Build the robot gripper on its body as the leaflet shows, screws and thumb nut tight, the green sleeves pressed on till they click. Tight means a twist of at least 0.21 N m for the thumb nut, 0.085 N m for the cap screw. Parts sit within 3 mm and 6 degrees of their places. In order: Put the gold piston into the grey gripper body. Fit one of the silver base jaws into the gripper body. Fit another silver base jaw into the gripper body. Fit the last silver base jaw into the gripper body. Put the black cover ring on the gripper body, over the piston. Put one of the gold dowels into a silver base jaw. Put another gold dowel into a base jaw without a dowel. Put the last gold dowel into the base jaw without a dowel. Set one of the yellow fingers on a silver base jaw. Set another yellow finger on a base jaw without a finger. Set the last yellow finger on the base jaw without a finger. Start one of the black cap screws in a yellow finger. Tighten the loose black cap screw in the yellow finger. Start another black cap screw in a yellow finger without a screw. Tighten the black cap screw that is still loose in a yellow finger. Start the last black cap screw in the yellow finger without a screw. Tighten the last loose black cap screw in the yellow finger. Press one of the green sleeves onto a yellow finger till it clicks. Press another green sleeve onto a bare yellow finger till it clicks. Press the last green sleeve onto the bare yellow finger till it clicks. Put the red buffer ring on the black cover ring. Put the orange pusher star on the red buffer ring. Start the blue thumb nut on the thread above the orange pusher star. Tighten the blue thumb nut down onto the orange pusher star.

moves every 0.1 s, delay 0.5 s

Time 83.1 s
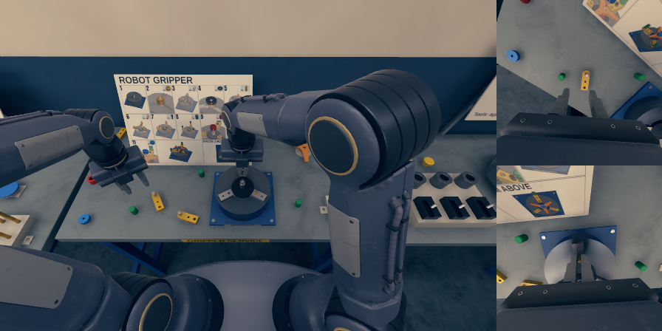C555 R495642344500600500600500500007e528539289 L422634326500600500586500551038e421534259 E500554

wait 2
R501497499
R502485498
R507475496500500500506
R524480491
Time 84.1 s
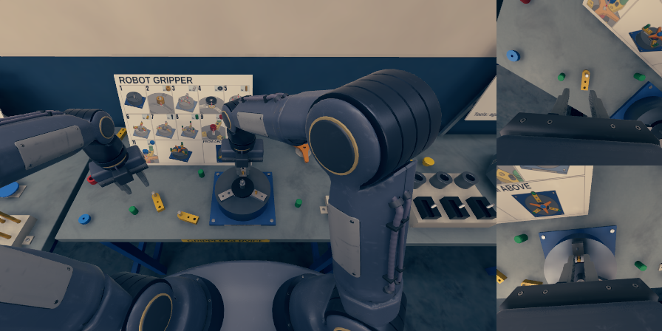C555 R495641344500600500600500500017e529539288 L422634326500600500586500551038e421534259 E500554

R552506481
R552506481
R552506481e528497482
R552506481
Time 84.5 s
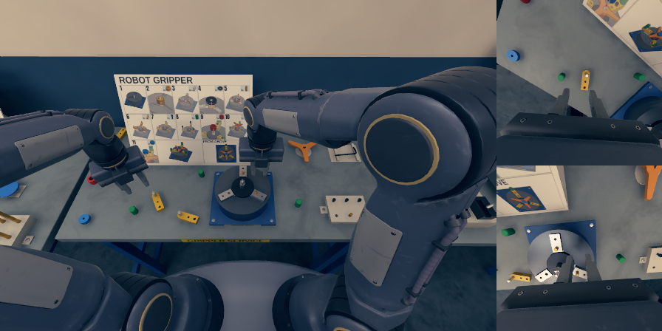C555 R510636339500600500600500500023e541534282 L422634326500600500586499551038e421534259 E500554

R550506481
R551507481
R552507481
R551506481
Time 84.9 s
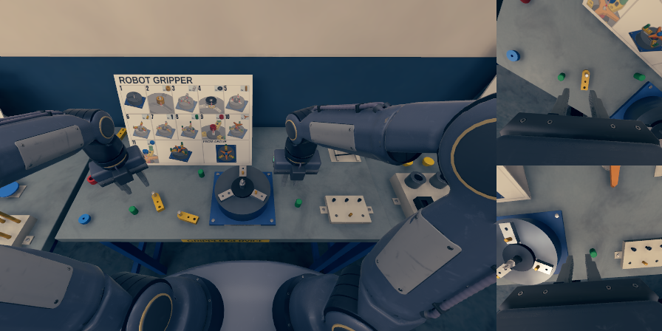C555 R532639331500600500600500500023e555531275 L422634326500600500586499551038e421534259 E500554

R549506482
R537511486
R524515491
R511512495
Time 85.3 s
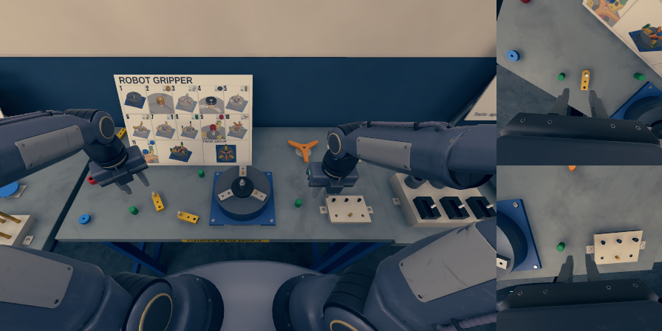C555 R553642324500600500600500500023e567532267 L422634326500600500586499551038e421534259 E500554

R504507498
hold
hold
hold
